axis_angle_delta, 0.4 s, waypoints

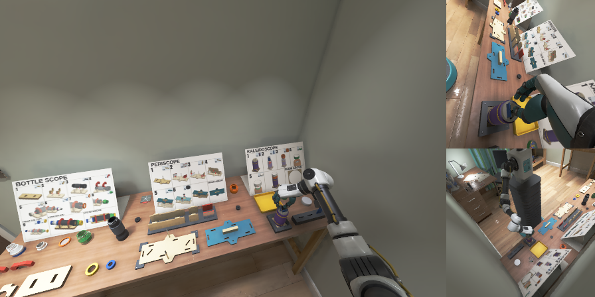R 488 -383 946, 6 3 -100, 44 89 6, 15, tips 15 30 124, 25 59 125, 7 62 126, -10 42 58, -22 40 52. Base. Camera 80 -21 1572, 83 -15 -54, -18 -98 0

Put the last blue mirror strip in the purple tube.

position: 0.0 -5.9 3.3; rotation: -0.02 0.07 -1.00 17.1; gripper: 1.8; thumb: 0.0 0.0 0.0; index: -0.1 0.4 0.1; middle: 0.0 0.1 0.0; ring: 0.0 -0.1 0.8; little: 0.1 0.0 0.6
base: 0.0 0.0 0.0
